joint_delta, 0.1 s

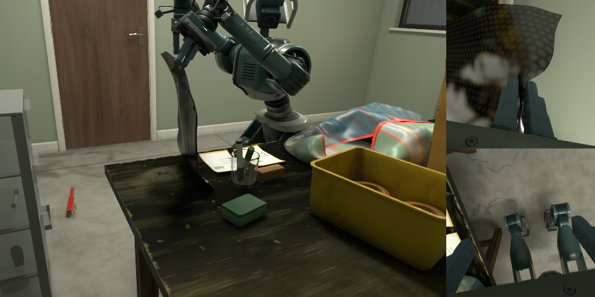R joints 130 4 -98 72 -51 97 -112, 415 41 314, 0 0 -100, 0 -100 0, 110. L joints 91 55 -52 94 47 -104 112, 562 419 336, 62 40 -67, 76 -9 65, 8. Torso joints 260. Camera 905 1284 450, -45 -82 -36, -88 46 5

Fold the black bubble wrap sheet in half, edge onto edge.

R500500500499500501500500 L490455476429466539503497
